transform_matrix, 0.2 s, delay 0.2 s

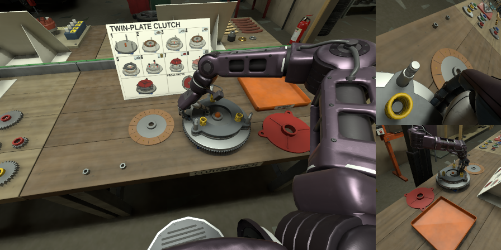R 482 -116 919, -1 -22 -98, 5 98 -22, 62, tips 6 -25 95, 18 50 105, 3 49 105, -8 34 55, -18 33 50. Base. Head -13 52. Camera 124 -19 1342, 60 -14 -79, -23 -97 0
matrix: -0.999 0.050 -0.007 0.482 0.051 0.975 -0.215 -0.116 -0.004 -0.215 -0.977 0.919; gripper: 0.062; thumb: 0.006 -0.025 0.095; index: 0.018 0.050 0.105; middle: 0.003 0.049 0.105; ring: -0.008 0.034 0.055; little: -0.018 0.033 0.050
base: 0.000 0.000 0.000
head: -0.231 0.907

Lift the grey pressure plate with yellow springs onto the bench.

matrix: -0.999 0.050 -0.007 0.482 0.050 0.975 -0.215 -0.126 -0.004 -0.215 -0.977 0.920; gripper: 0.063; ring: -0.009 0.034 0.054; little: -0.017 0.033 0.050
